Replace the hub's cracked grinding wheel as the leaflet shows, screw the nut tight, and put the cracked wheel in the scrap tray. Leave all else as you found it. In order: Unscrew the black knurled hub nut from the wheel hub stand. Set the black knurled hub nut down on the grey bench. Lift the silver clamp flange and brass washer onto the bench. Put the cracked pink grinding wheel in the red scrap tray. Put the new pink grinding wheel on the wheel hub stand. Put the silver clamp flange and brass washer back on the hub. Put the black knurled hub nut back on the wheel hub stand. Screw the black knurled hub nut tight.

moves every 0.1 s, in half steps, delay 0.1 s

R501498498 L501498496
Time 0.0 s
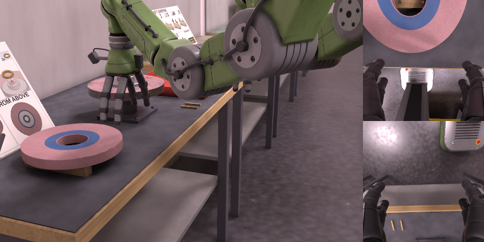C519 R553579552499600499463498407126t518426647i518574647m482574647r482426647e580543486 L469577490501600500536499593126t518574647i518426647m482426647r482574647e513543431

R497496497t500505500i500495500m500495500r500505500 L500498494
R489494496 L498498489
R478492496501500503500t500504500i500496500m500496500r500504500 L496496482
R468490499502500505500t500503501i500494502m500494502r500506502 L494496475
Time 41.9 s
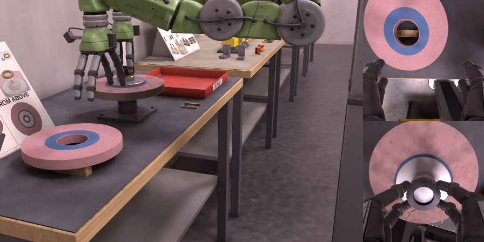C519 R457573583500600501497499600041t519472646i518529646m482529646r482472646e535518581 L453566501501600501536499593126t518574647i518426647m482426647r482574647e528525491

Rt500502500i500497500m500497500r500503500
Rt500499500i500501500m500501500r500499500
Rt500499500i500501500m500501500r500499500
Rt500498500i500501500m500501500r500498500
Rt500498500i500501500m500501500r500498500
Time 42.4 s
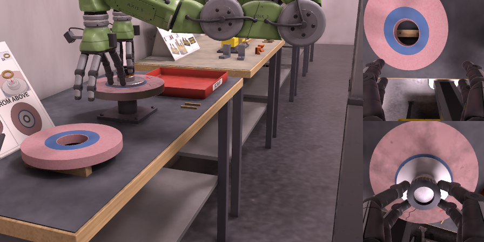C519 R457573583500600501497499600047t519469647i518532647m482532647r482469647e535518580 L453566500501600501536499593126t518574647i518426647m482426647r482574647e528525491

Rt500493500i500506500m500506500r500493500
Ri500507500m500507500
Ri500505500m500505500
R504498501t499499500i500501500
R504498501500504500500
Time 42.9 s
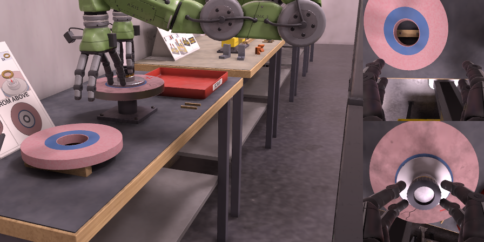C519 R457573583500600501497499600059t519463646i518538647m482538647r482463646e535518580 L453566500501600501536499593126t518574647i518426647m482426647r482574647e528525491

R502498501500514500500
R502496501500526500500
R504496501500540500500
R504498501500552500500
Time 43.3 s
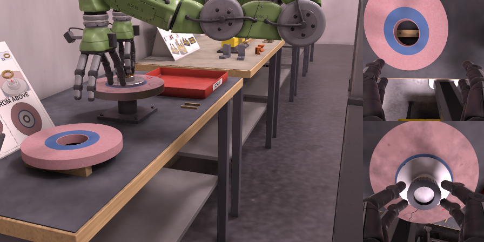C519 R457573583500600501511499599059t518463646i518538647m482538647r482463646e535518581 L453566500501600501536499593126t518574647i518426647m482426647r482574647e528525491

R504498501500566500500
R504498501500578500500
R502498501500592500500
R502498501500600500500
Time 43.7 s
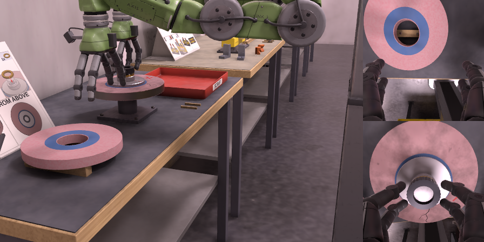C519 R458573583501600501560499580059t518463646i518538647m482538647r482463646e534521581 L453566500501600501536499593126t518574647i518426647m482426647r482574647e528525491

R504498499500604500500
R504500499500604500500
R504498501500604500500
R502498501500604500500
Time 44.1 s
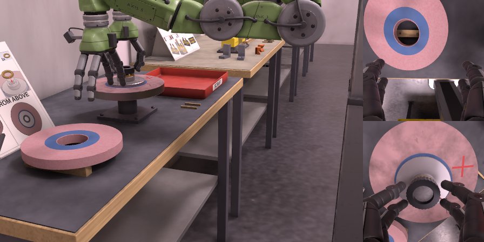C519 R458573583501600500599499515059t518463646i518538647m482538647r482463646e534525580 L453566500501600501536499593126t518574647i518426647m482426647r482574647e528525491

R502498501500604500500
R504498501500604500500
R504498501500604500500
R504498501500604500500
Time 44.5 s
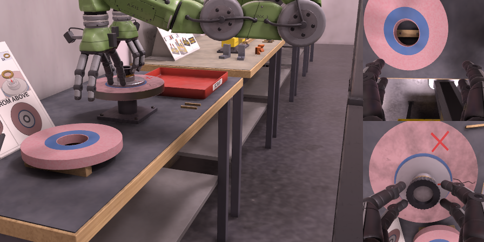C519 R458572583501600499580499440059t518463646i518538647m482538647r482463646e533528580 L453566500501600501536499593126t518574647i518426647m482426647r482574647e528525491

R504498501500604500500
R504498501500604500500
R502498501500604500500
R502498501498604499500
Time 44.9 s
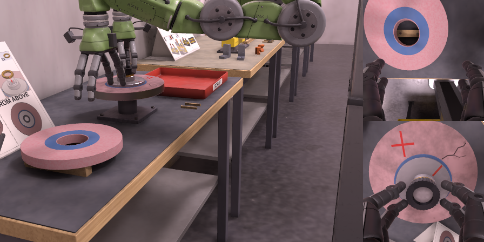C519 R458572582500600499524499403059t518463646i518538647m482538647r482463646e532529580 L453566500500600501536499593126t518574647i518426647m482426647r482574647e528525491

R504500501500604500500
R504498501500604500500
R504498499500604500500
R504496501500604500500
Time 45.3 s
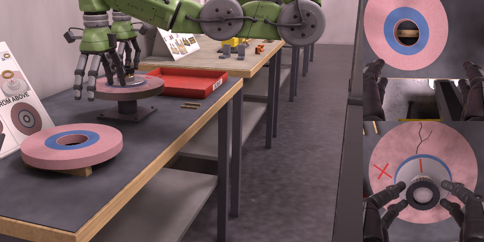C519 R457573582499600499449499414059t518463646i518538647m482538647r482463646e532531580 L453566500501600501536499593126t518574647i518426647m482426647r482574647e528525491

R504498501500604500500
R504498501499600502500
R504498501499590502500
R504498501500578500500
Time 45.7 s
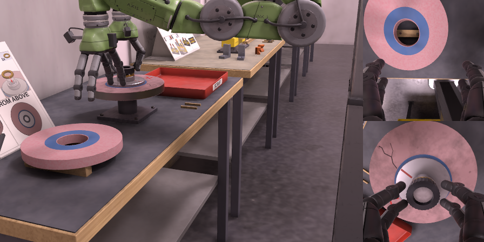C519 R457573582498600500402498482059t518463646i518538647m482538647r482463646e531533581 L453566500501600501536499593126t518574647i518426647m482426647r482574647e528525491

R504498501500566500500
R504498499500552500500
R506498500500538500500
R504498501500524500500
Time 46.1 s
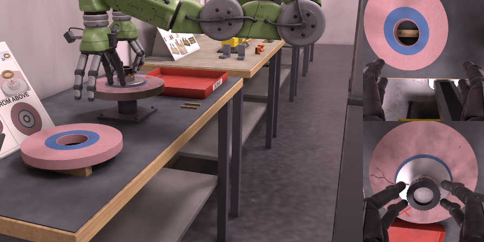C519 R457573582499600501403499524059t518463646i518538647m482538647r482463646e531533580 L453566500501600501536499593126t518574647i518426647m482426647r482574647e528525491

hold
R504498501499502502500
Rt500502500i500498500m500498500r500502500
R504496501500500500500t500507500i500493500m500493500r500507500
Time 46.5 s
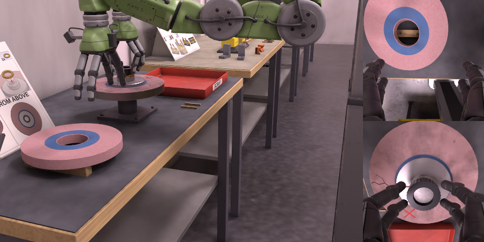C519 R456573582499600501406498535059t518463646i518538647m482538647r482463646e531533581 L453566500501600501536499593126t518574647i518426647m482426647r482574647e528525491

Rt500505500i500495500m500495500r500504500
R504498499t500511498i500484497m500484497r500516497
Rt500503500i500497500m500497500r500503500
Ri500497500m500496500r500503500
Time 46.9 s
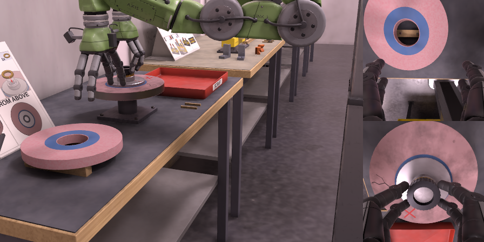C519 R457573582499600501406499535044t518470646i518530646m482531647r482470646e531533580 L453566500501600501536499593126t518574647i518426647m482426647r482574647e528525491

Rt500514497i500479494m500478494r500520495
Rt500526491i500463485m500462485r500537486
Rt500528489i500459481m500458481r500541482
Rt500524491i500464485m500463485r500536485
Rt500521492i500468487m500467487r500532487
